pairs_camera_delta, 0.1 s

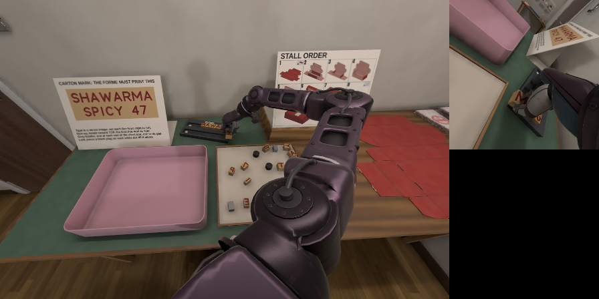R 18 -73 664, -5 66 75, -100 -8 1, 14, tips 13 20 104, 12 55 105, 6 37 53, -8 34 48, -18 34 44. Base. Head -49 49. Camera 523, 0 -66 -75

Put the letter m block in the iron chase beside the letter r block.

position x=-29 y=-15 z=+13 rotation rx=+0.8 ry=+10.4 rz=+14.5 grip=-14 thumb thumb_x=+2 thumb_y=+19 thumb_z=-5 index index_x=+3 index_y=-17 index_z=-6 middle middle_x=+0 middle_y=+0 middle_z=+0 ring ring_x=+0 ring_y=+0 ring_z=+0 little little_x=+0 little_y=+0 little_z=+0 | base forward=+0 left=+0 turn_left=+0.0 | head pan=+0.1 tilt=+0.0
